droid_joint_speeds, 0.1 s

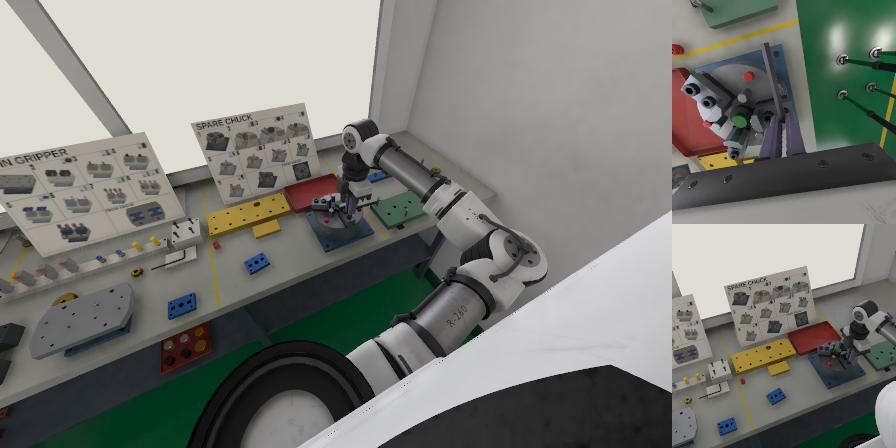R joints 86 88 -80 102 94 -99 107, 649 -279 996, 0 6 -100, -100 1 0, 7. Torso joints 678. Base. Head -26 49. Camera 241 -34 1467, 60 -29 -75, -44 -90 0

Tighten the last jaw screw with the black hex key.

[0.00, 0.08, 0.02, 0.11, -0.09, 0.00, 0.08, 1.00, 0.000, 0.000, 0.000, 0.00, 0.00, 0.00]
